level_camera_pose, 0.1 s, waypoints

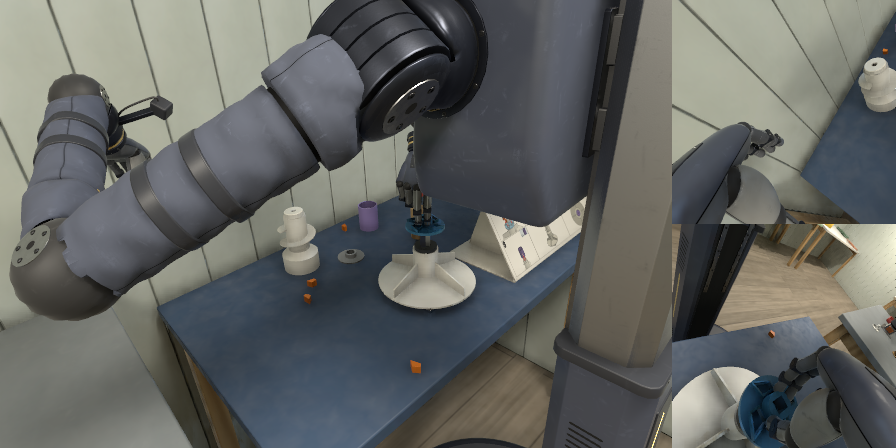R 148 408 823, -2 100 -1, -33 -1 -95, 24, tips 15 27 124, 23 67 125, 7 66 125, -10 43 56, -22 41 51. L -370 265 706, 0 100 0, 19 0 -98, 96, tips 15 12 123, 21 -106 124, 4 -106 125, -13 -107 122, -28 -104 102. Base. Camera 587, -5 44 90, 99 11 0
R537602456498600499467499405024t500500500i500500500m500500500r500500500l500500500 L408566426500600500519500402096t500500500i500500500m500500500r500500500l500500500 B500500500

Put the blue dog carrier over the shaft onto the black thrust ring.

R537603456499600500468499405010t501514496i499494498m500492497
